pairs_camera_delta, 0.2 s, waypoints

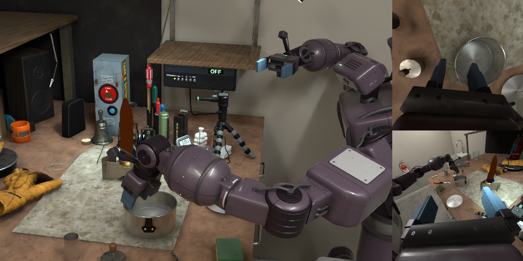R 260 -213 1733, -66 33 -67, -75 -26 61, 94. L -163 177 1330, -35 72 60, 57 -34 74, 46. Camera 805, 3 -93 -38

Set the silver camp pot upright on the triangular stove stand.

R: position x=+0 y=+0 z=+0 | L: position x=-10 y=+14 z=+7 rotation rx=-3.3 ry=-1.6 rz=-1.6
